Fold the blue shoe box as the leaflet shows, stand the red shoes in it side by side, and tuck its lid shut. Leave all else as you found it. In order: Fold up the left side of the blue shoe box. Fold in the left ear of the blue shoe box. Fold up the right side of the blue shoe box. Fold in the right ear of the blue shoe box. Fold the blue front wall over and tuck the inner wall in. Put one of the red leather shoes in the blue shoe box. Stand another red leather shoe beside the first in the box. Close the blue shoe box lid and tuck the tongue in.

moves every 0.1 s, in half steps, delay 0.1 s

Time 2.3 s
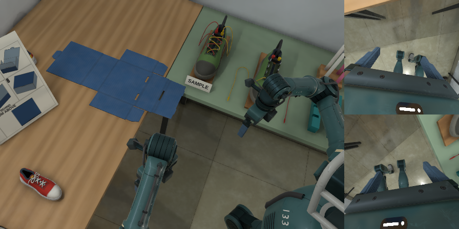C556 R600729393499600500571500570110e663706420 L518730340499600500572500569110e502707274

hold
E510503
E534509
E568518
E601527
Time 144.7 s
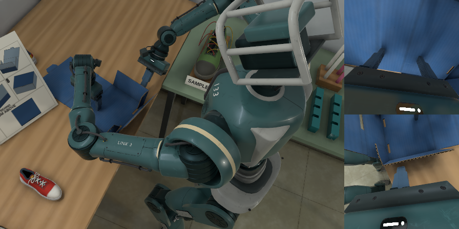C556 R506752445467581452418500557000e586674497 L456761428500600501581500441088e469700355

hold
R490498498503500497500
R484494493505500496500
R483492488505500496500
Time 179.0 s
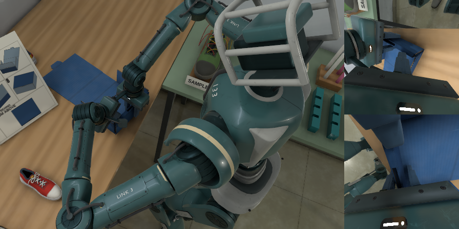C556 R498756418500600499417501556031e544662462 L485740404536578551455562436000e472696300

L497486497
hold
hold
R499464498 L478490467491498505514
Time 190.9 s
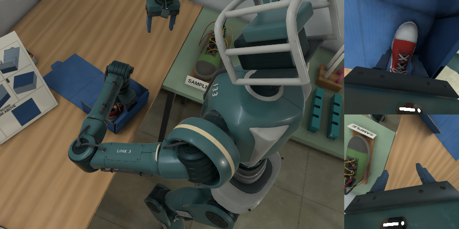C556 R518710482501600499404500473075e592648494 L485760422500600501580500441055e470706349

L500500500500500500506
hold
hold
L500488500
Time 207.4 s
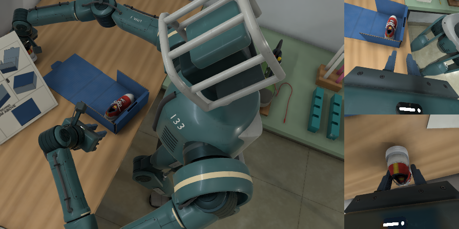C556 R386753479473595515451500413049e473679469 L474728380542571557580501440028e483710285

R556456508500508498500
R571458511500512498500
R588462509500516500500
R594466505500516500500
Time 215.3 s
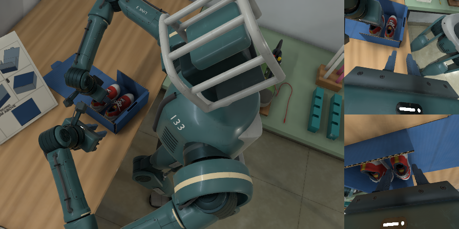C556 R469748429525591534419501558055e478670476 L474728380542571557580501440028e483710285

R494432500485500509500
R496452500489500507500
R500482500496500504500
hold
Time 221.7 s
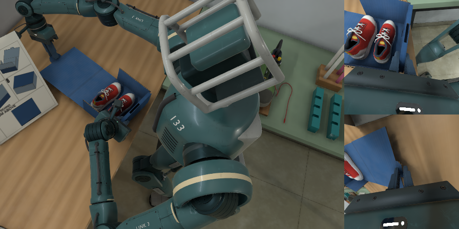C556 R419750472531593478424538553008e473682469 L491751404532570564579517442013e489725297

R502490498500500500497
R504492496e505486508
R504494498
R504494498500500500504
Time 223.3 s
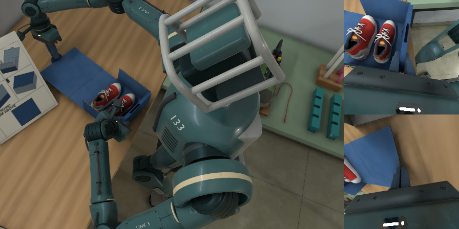C556 R421748471517598488420521557002e484674482 L492751404533570564580516442013e489725297

R509504493522500530500
R509504493520500528500
R509504493520500528500
R508506495520500528500
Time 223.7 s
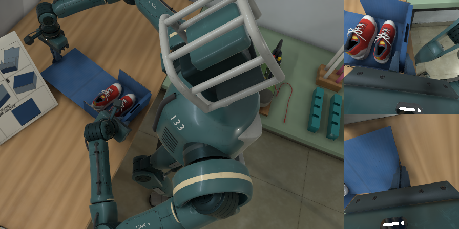C556 R422748470494600505419492558002e493672489 L492751403533570564580515442013e489725297

R508506495520500528500
R508506495520500528500e525494514
R509504493520500528500
R507504492518500525500
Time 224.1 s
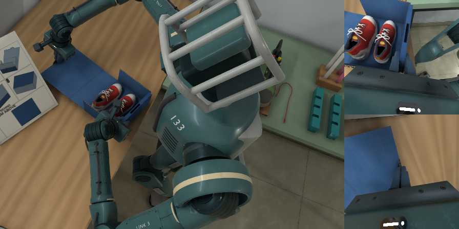C556 R422749470472594520424465555002e499671493 L492751403534570563580515441013e489725297

R506504494509500515500
hold
R504502494
R504502494498498498500
hold
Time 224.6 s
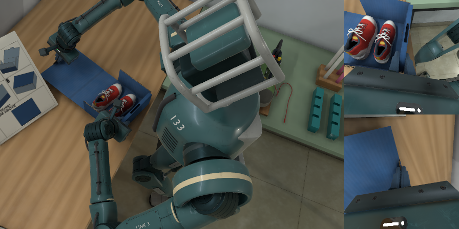C556 R423749470465590525426457552002e500672493 L492751403534570563580515441013e489725297

hold
R504502494507500511500
R506504494516500523500
R506504494520500528500
R506504494520500526500
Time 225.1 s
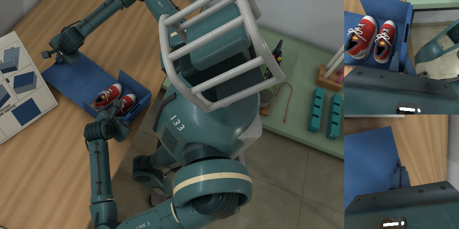C556 R423750470455583533432445548002e501673494 L492751403534570563580515441013e489725297

R504506494520500526500
R506506494520500528500
R506506494522500528500e490528493
R504506494520498526500
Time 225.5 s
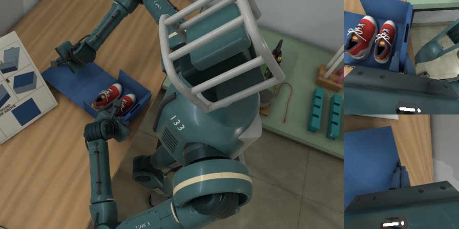C556 R423750469439566544446425538002e499677493 L492751403534570563580515441013e489725297

R504506496511498515500
R504504496504498506500
hold
hold
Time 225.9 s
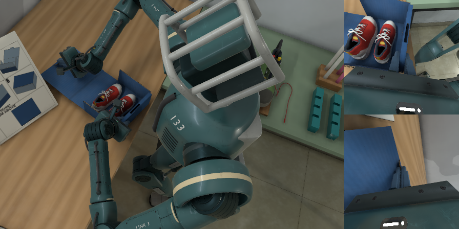C556 R424751469433556549454417532002e498680492 L492751403534570563580515441013e489725297

R500500498491500487500
R500498498482500477500
R500496500478500472500
R498498500478500470500
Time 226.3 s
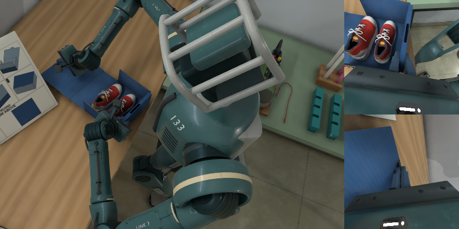C556 R423750469440567544446425539002e501677494 L492751403534570563579515441013e489725297

R498498498478500470500
R498496500478500470500
R500498500478500470500
R498498500478500470514
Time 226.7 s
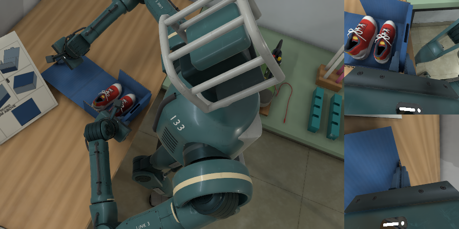C556 R423750470456584532431446549002e501675494 L492751404533570564579516441013e489725297

R500500500478500472505
R500500500478500472508
R500500500478500470500
R500500496478500470516e473490484
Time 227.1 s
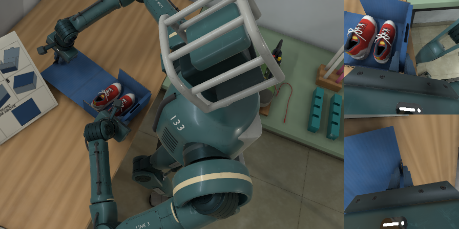C556 R423750470475595517422470555012e498673492 L491751404533570564579517441013e489725297

R504500496480500472500
R504498496480500472513
R506498496478500470500
R506496496478500470515
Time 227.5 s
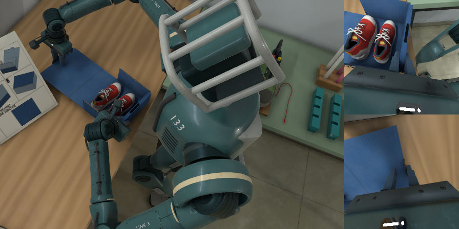C556 R423750469497600502418496558035e493673489 L491751404533570564579517442013e489725297

R506496496480502472500
R506498496480502472516
R508500495478500472500
R509502493480500472500
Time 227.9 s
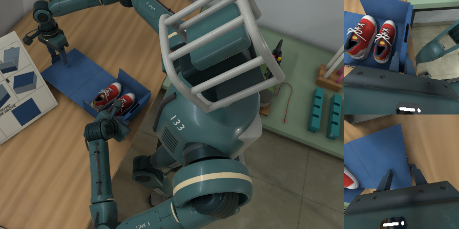C556 R425749468518598487421522557060e486675484 L491751404533570564579517442013e489725297

R507508492487500483500
R507518492494500494500
R509528493
R511534491
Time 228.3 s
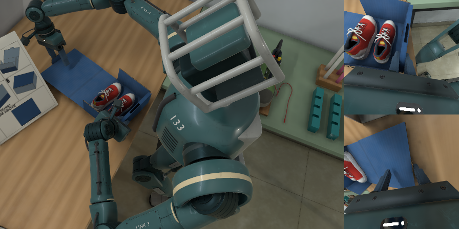C556 R426751467527594479424535555061e483678481 L492751404533570564580516441013e489725297

R509524491
R507510492
hold
hold
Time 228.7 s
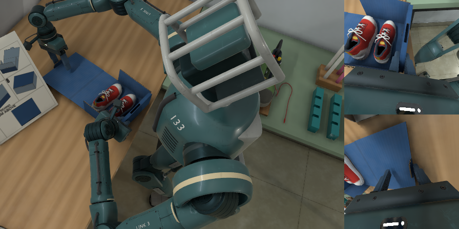C556 R427755466527594480423534555061e483679481 L492751403534570563580515441013e489725297

hold
hold
hold
R504502496
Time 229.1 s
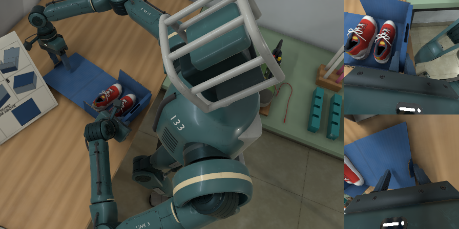C556 R427755466527594480423534555061e483679481 L492751403534570563580515441013e489725297

R500504498
R496504502
R494504504
R494504506
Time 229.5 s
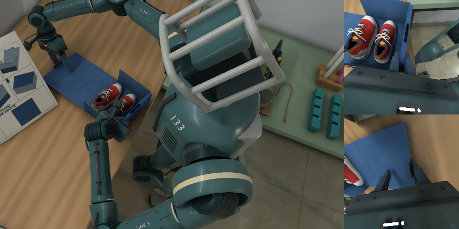C556 R426756466527594479424534555060e482680480 L492751404533570564580516442013e489725297

R494502504
hold
hold
hold
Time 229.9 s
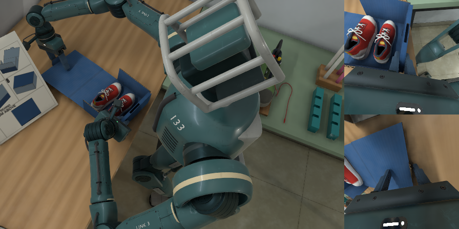C556 R425756467528594479424535554060e481680479 L491751404533570564579517441013e489725297

R502500500500500500505
R506500498 L500500500502500502500
R510498495500500500508 L502498498502500504500
R513496493e511488511 L504498498504498504500
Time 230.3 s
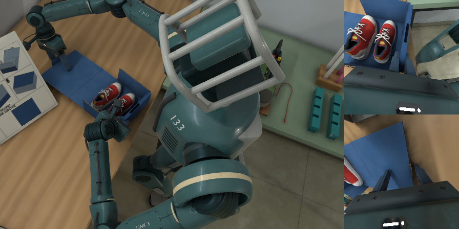C556 R426756467528594479424535554069e482680480 L491751404532569564579517442013e490725297

R513496493500500500505 L504500498
R513496491 L504500498502500504500
R513496493 L504498498
R510488495 L502500498502500502500
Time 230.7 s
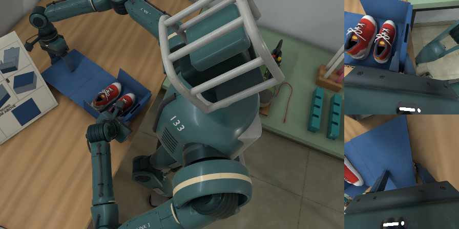C556 R429755465528594479424535554075e484678482 L492750403530569565579520443013e490726295

R506480496502500500497
R504474496502500502507
R504474496500500502506 L498500502500500500500
R504476494500500500500 L498500502
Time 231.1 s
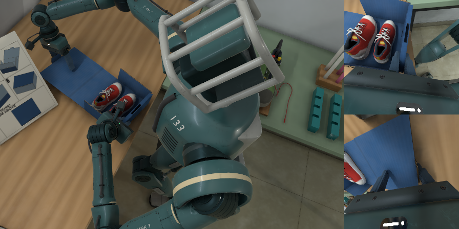C556 R430751464527594480423533555073e487676484 L493751403530569566580519443013e490726295

R504476494500500500506 L498500502500500500500
R509474493 L496500502498502500500
R511474493502500500506 L496500504498502498500
R511474491502498502500 L496500504496500498500
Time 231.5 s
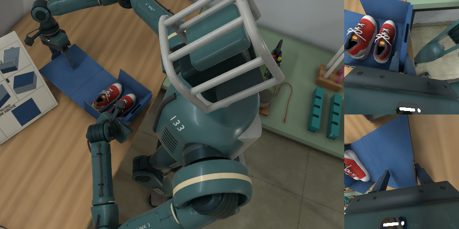C556 R431745464525595481423532555065e489674486 L492751403532570564580516442013e490726296

R511476489500498502505 L494500504496500498500
R511474489500500500500 L494500506496500498500
R513476489500500500507e512484507 L494498506498502498500
R515474487502500502500 L494498506498502498500
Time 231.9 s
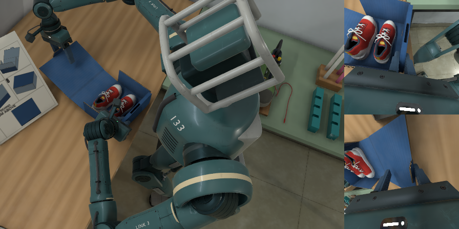C556 R433740462524596482422530556058e492671488 L492751403536570562581510442013e489725298

R519474485502500504507 L494498506498500498500
R519474483504500504500 L496498504498500498500
R521474484504500504506 L496500504498500498500
R521474484 L496500504496500498500
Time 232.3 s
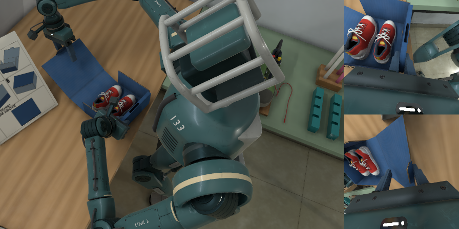C556 R436734460520597485421525556052e496669491 L492751404539570560581506441013e488724300

R521474484502500502500 L494498504496500496500
R523474484504500504500
R526472480504500506507 L496498504498500498500
R528472480504500504500 L498500504498500498500
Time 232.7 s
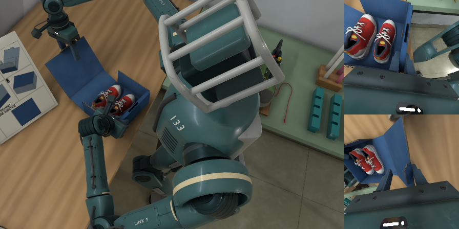C556 R441728456517598487421521557049e501668493 L491751404541570558581502441013e487724301

R526472480504500504500 L498500504498500498500
R526474480504500504500 L498500502496500498500
R526474480502500504500
R528478480502500504500 L500500500498500498500
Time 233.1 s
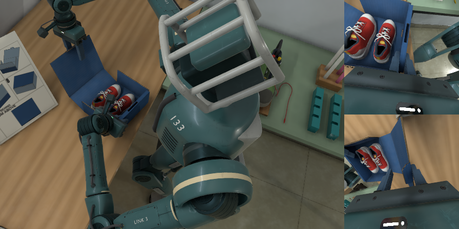C556 R447722452513599490420516558049e505668495 L490750405541570558581500441013e487724302

R528484480504500504503 L500502500498500498500
R530486478504498504500
R530486476504500504494
R530484478504500504500 L498502500498500498500
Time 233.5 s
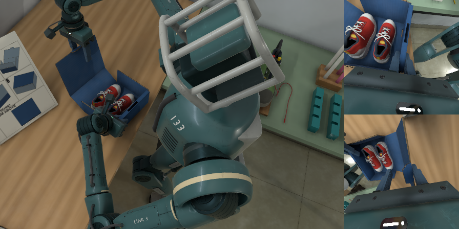C556 R453718448510599493419512557053e508668497 L490750405542570558581500441013e487724302

R528486480502500504500
R519492487
R508498497500500500500 L500500500
hold
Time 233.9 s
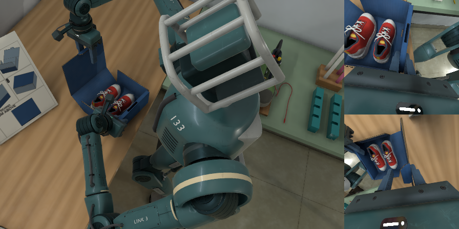C556 R458716444507600494419509558047e509668497 L490751405542570557581500441013e487724302

hold
R500500500
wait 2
R498500498
R496500496500498500500 L498500498 B500500498
R492500493 L496500496498498498500 B499500496
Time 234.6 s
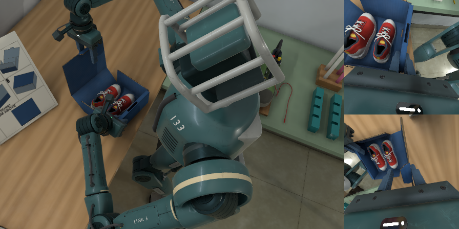C556 R458716444507600494419509558047e509668497 L490751405542570557581499441013e487724302

R489500491500498500500 L492500493498496498500 B499500493
R487500487500496500500 L491500491 B498500491
R485500485500494500500 L489500489498496500500 B498500489
R481500483500494500500e477484489 L489500487498494500500 B497501487
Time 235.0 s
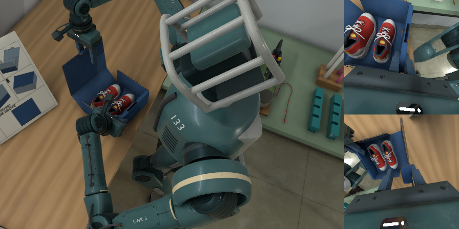C556 R457716444507600494419509558047e509666497 L490751405542570557581499441013e486723302

R477502479500494500500 L487500487498492500500 B497501485
R475500475500494500500 L485500485498492500500 B497501483
R475500475500492500500 L482500484498492500500 B497500481
R472500474500492500500 L480500482498492500500 B496500480
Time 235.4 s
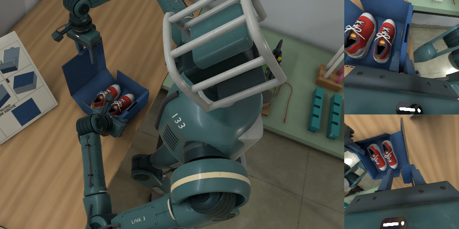C556 R457716444507600494419509557047e510663495 L490751405542570557581499442013e485723302

R470500472500492500500 L480500480498492500500 B496500479
R469500468500492500500 L480502480498490498500 B496501478
R467502467500490500500 L479502479498490498500 B495501476
R466502468500490500500 L479500479498490500500 B495501476
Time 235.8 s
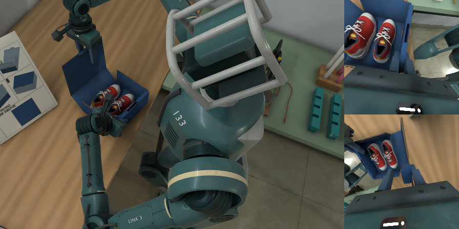C556 R457716444507600495419509558047e512662493 L490751405542570557581499441013e483723301

R466500468500490500500 L481500479498490500500 B495501476
R465500469500490500500 L480500480498490498500 B496501476
R464500467500490500500 L478500478500490498500 B496500476
R466500468500492500500 L477500479498490498500 B495500476
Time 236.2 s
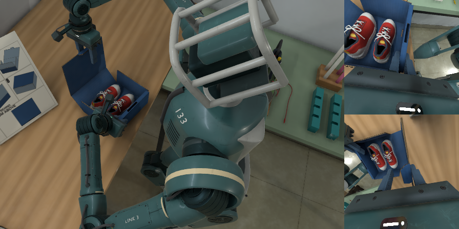C556 R457716444508600495419509557047e513660491 L490751405542570557581499442013e481723301

R467500468500492500500e464490473 L479500479498490500500 B495501476
R469500468500490502500 L480500479500490500500 B496501477
R470500469500490502500 L480500481500492500500 B496501478
R470502473500492500500 L480500483498492498500 B496500479
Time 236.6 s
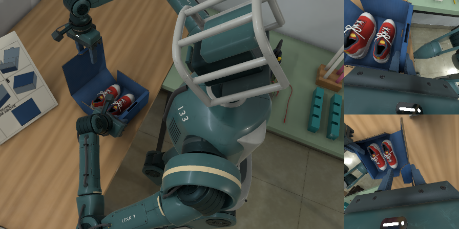C556 R457716444507600495419509557047e516659488 L490751404542570557581499441013e479723300

R474500475500494500500 L482500483498492498500 B496500481
R476500477500494500500 L484500485500494500500 B497501483
R476502479500494500500 L486500485500494500500 B497501484
R479502481500494500500 L488500486498494499500 B497500485
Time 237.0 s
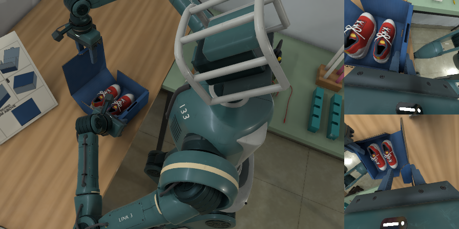C556 R457716444507600495419509558047e518659485 L490751405542570557581499441013e477722300

R483500484500494500500 L489500490498494499500 B497500487
R486500487 L492500492 B498500490
R488500489500498500500 L491502492500496500500 B499500492
R491500492498498501500 L494502495 B499500494
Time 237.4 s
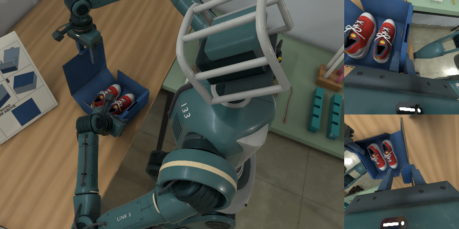C556 R458716444507600495419509558047e519659483 L490751405542570557581499441013e476722300

R494500495 L498500499
R499502496500498500500
R499502498
hold
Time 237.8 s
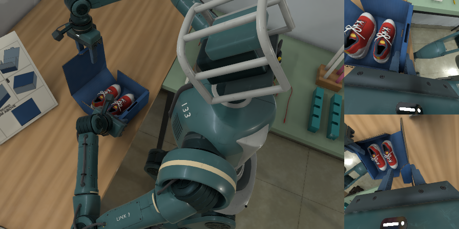C556 R457716444507600494419509557047e519659483 L490751405542570557581499442013e476722300

R500500500
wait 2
R512498490501500504500 L500500500500500500500
R526496482504500505500
R532494475504500505500
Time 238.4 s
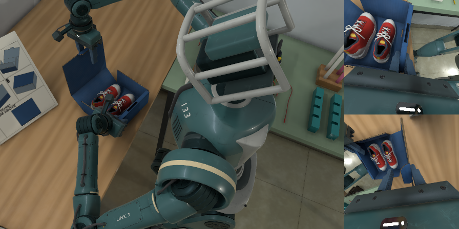C556 R459716443505600495419507558047e521659484 L490751405542570557581499442013e476722300

R532494475504502505500
R530494476504502507500
R533496477504500507500
R533498477504500505500
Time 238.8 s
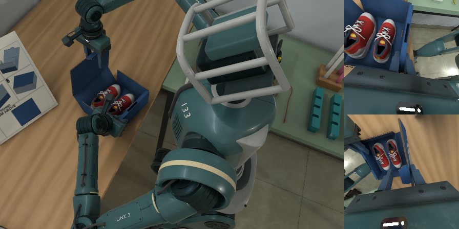C556 R466714438500600499419501558047e524657486 L490751405542570557581499442013e476722300

R534502475504500505500
R535506472504500505500e509488501
R537506472504500505500
R538506474506500505500
